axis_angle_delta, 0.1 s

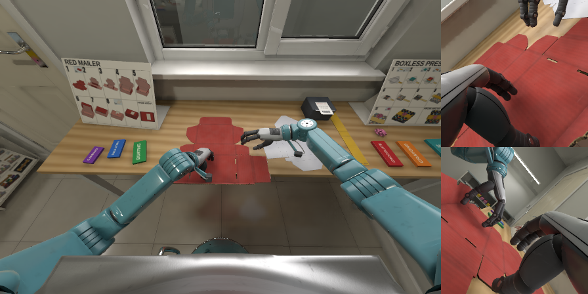R 540 -128 792, 8 59 -80, 1 80 59, 60, tips 15 9 125, 21 84 125, 4 84 125. L 443 51 767, -4 -15 -99, -97 24 0, 75, tips 15 -2 124, 21 -92 125, 4 -92 125. Base. Head 0 54. Camera 158 0 1308, 58 0 -81, 0 -100 0

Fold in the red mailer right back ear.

right position: 0.0 -0.1 -0.1; rotation: -0.66 0.75 0.05 0.6; gripper: 6.0; thumb: 0.0 0.0 0.0; index: 0.0 0.0 0.0; middle: 0.0 0.0 0.0
left position: 0.0 0.0 0.0; gripper: 7.5; thumb: 0.0 0.0 0.0; index: 0.0 0.0 0.0; middle: 0.0 0.0 0.0
base: 0.0 0.0 0.0
